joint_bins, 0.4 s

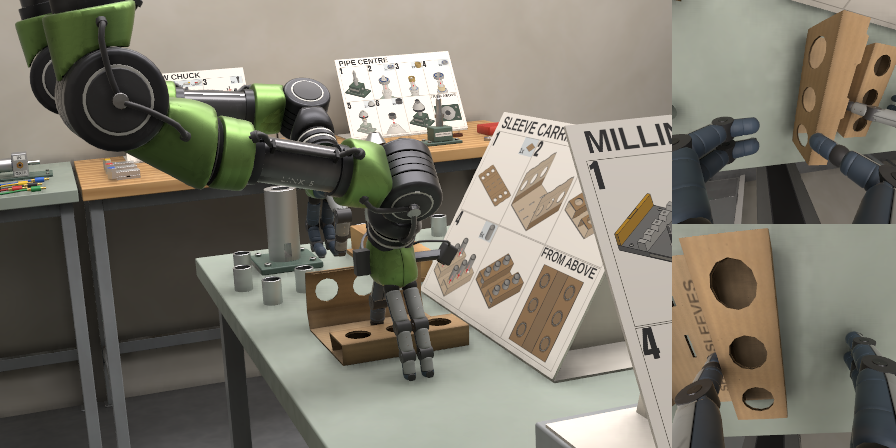R joints 2 -1 76 42 -75 83, 438 -159 865, 2 1 -100, -10 -100 -1, 126, tips 0 -75 146, 12 74 147, -12 74 146. L joints -7 2 82 54 -85 86, 448 48 939, -3 -24 -97, -10 -96 24, 48, tips 0 34 130, 12 -32 131, -12 -32 131. Torso joints 845. Base. Camera -78 -1244 1284, 37 90 -21, 92 -39 -6

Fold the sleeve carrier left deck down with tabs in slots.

128 128 128 128 128 128 238 128 128 128 128 128 128 128 128 128 134 134 99 140 135 104 80 128 124 127 128 130 128 128 131 128 128 128 128 128
